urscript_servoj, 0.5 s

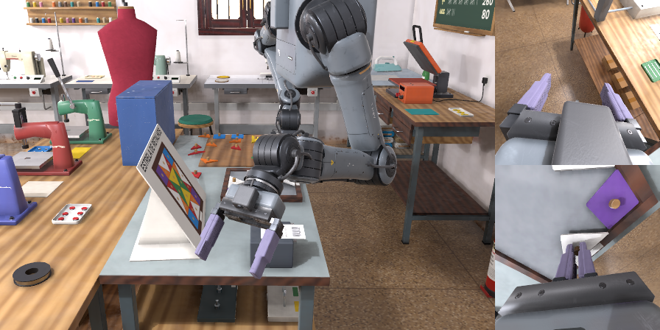R joints -10 78 -92 130 18 -50 -56, -8 -308 888, -1 0 -100, -74 -67 0, 11. L joints -24 -5 41 134 0 -64 16, 306 563 1096, 49 59 -64, 77 -64 0, 94. Torso joints 597. Base. Camera 372 1196 1489, -14 -93 -34, -99 15 0
servoj([-0.1719, 1.3651, -1.6032, 2.2718, 0.3070, -0.8803, -0.9745]) # right
rq_move(226) # right
servoj([-0.4103, -0.0915, 0.7238, 2.3461, -0.0086, -1.1197, 0.2728]) # left
rq_move(0) # left
set_torso([0.597])
set_base([0.000, 0.000, 0.0000])

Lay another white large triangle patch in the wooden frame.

servoj([-0.1729, 1.3354, -1.6016, 2.2321, 0.3026, -0.8707, -0.9682]) # right
rq_move(174) # right
set_base([0.000, 0.000, -0.0001])
